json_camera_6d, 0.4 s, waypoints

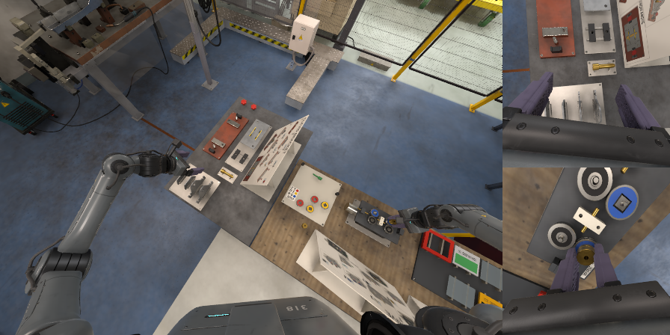R 680 256 795, 0 36 93, -22 -91 35, 26. L -256 -23 740, 38 -7 92, 69 68 -23, 94. Camera 931, 0 -36 -93
{"right": {"position": [0.680, 0.256, 0.795], "rotation": [-0.976, 0.201, -0.083, -0.217, -0.911, 0.351], "gripper": 0.026}, "left": {"position": [-0.256, -0.023, 0.740], "rotation": [0.613, -0.729, -0.306, 0.695, 0.681, -0.231], "gripper": 0.094}}

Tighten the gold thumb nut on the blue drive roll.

{"right": {"position": [0.680, 0.256, 0.794], "rotation": [-0.975, 0.205, -0.084, -0.221, -0.910, 0.351], "gripper": 0.041}, "left": {"position": [-0.255, -0.023, 0.741], "rotation": [0.613, -0.728, -0.307, 0.694, 0.682, -0.232], "gripper": 0.094}}
